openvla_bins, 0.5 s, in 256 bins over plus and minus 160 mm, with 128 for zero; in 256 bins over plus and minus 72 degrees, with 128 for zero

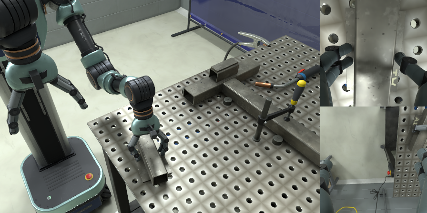R -242 16 587, 0 72 69, 83 -39 40, 126, tips 0 -75 146, 12 74 147, -12 74 147. L -34 157 895, 11 88 46, -93 25 -25, 64, tips 0 41 145, 12 -40 147, -12 -40 146. Camera 763, -1 -72 -69

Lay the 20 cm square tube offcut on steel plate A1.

128 128 128 128 128 128 255 128 128 128 128 128 128 128 128 128 129 116 117 125 129 127 255 128 152 129 128 105 128 128 102 128
